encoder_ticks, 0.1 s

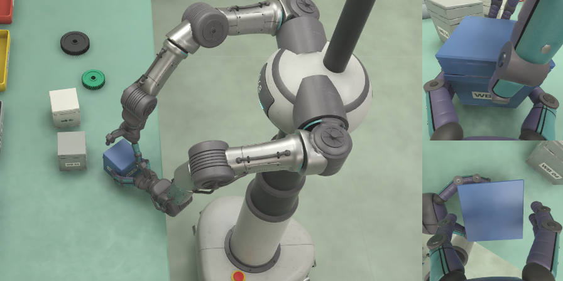R joints 106 -12 31 61 -35 -37 94, 427 28 75, 19 17 -97, 65 -76 0, 82, tips 0 -47 96, 8 46 97, -8 46 97. L joints 91 6 12 85 -54 59 88, 422 40 32, 63 -72 -31, -75 -66 0, 60, tips 0 35 96, 8 -36 97, -8 -36 97. Torso joints 356. Camera 460 884 1415, -15 -55 -82, -99 10 12
3256,1907,2401,2742,1647,1626,3115,82,0,-47,96,8,46,97,-8,46,97,3086,2112,2181,3012,1431,2716,3049,60,0,35,96,8,-36,97,-8,-36,97,356

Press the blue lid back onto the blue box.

3327,1932,2410,2821,1657,1630,3123,82,0,-47,96,8,46,97,-8,46,97,3085,2112,2182,3011,1431,2716,3050,45,0,-1,87,8,-4,91,-8,-4,91,356
